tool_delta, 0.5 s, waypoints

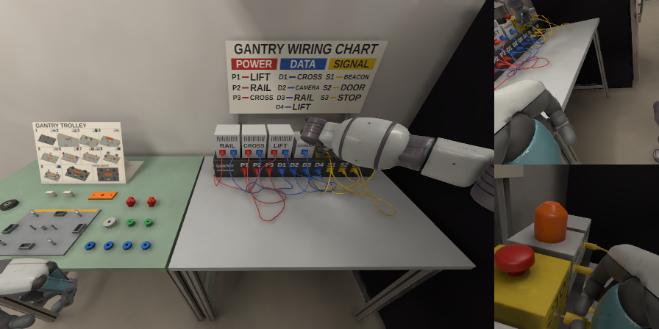R 385 463 679, 11 91 41, 99 -11 -3, 0, tips 26 42 133, 27 69 136, 9 56 78. L -409 458 96, 14 97 -22, -86 0 -51, 12, tips 24 -35 133, 26 -81 136, 9 -54 93. Base. Head 0 37. Camera 602, 0 60 80, 100 0 0

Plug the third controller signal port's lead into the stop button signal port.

R505499503t501519490i504482489m500499500 L500500500t500500500m500500500 B500500500 E499500
